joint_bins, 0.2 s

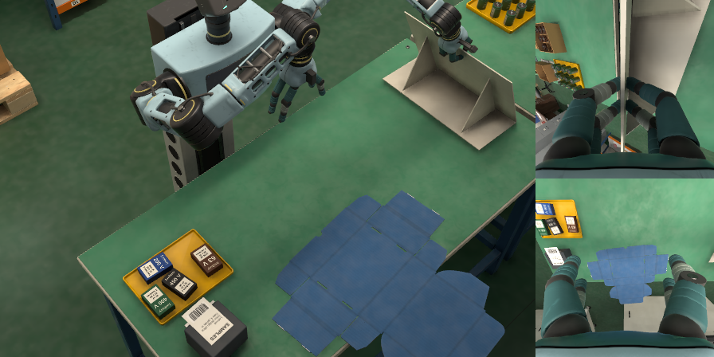R joints 119 11 -69 86 119 -115 -3, 348 9 1281, 0 0 -100, 0 100 0, 112, tips 19 -66 131, 19 66 131, -19 66 131, -19 -66 131. L joints 14 114 -34 96 -100 69 -87, 356 675 1037, 0 51 -86, 0 -86 -51, 0, tips 19 7 130, 19 -6 131, -19 -6 131, -19 6 131. Torso joints 732. Base. Camera 1193 -799 2500, -46 39 -80, 66 75 -1

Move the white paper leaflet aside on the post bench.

128 128 128 128 128 128 128 255 128 128 128 128 128 128 128 128 128 128 128 128 128 128 128 131 127 128 132 0 128 128 128 128 128 128 128 128 128 128 128 128 128 128 128 128
